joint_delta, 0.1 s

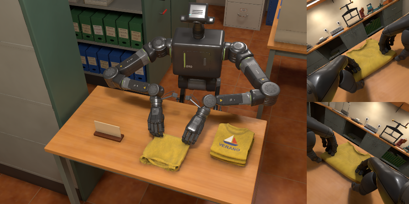R joints 71 49 -74 124 30 -72 81, 513 -126 30, 19 21 -96, 98 -2 19, 32, tips 15 24 124, 21 70 125, 4 70 125, -12 71 122, -27 73 109. L joints 85 34 -88 110 37 -58 76, 536 8 31, 11 -26 -96, -94 28 -19, 32, tips 15 -23 125, 21 -70 126, 4 -70 125, -12 -71 121, -28 -73 109. Torso joints 197. Base. Camera 1717 157 1260, -75 -20 -64, -22 98 -5

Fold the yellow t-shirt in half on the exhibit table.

R496500499499496503501501t500500500i500501500m500500500r500499500l500500500 L497500499499496502501499t500500500i500500500m500501500r500500500l500500500
